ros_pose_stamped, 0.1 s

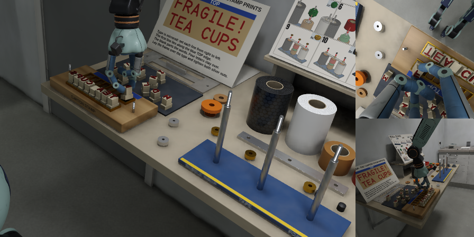R 390 -51 72, -10 -22 -97, -3 98 -21, 27, tips 0 28 102, 16 9 146, -16 9 147. Base. Camera -232 -695 589, 66 50 -56, 66 -74 11
pose: {position: {x: 0.3899, y: -0.0510, z: 0.0719}, orientation: {x: 0.010, y: -0.993, z: 0.108, w: 0.050}}
gripper: {position: 0.0269}
thumb: {thumb_x: 0.0000, thumb_y: 0.0283, thumb_z: 0.1024}
index: {index_x: 0.0159, index_y: 0.0086, index_z: 0.1460}
middle: {middle_x: -0.0158, middle_y: 0.0085, middle_z: 0.1467}
base: {forward: 0.0000, left: 0.0000, turn_left: 0.000}

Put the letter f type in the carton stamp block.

pose: {position: {x: 0.3918, y: -0.0499, z: 0.0714}, orientation: {x: 0.010, y: -0.993, z: 0.108, w: 0.050}}
gripper: {position: 0.0120}
thumb: {thumb_x: 0.0000, thumb_y: 0.0284, thumb_z: 0.1023}
index: {index_x: 0.0060, index_y: 0.0079, index_z: 0.1424}
middle: {middle_x: -0.0052, middle_y: 0.0074, middle_z: 0.1429}
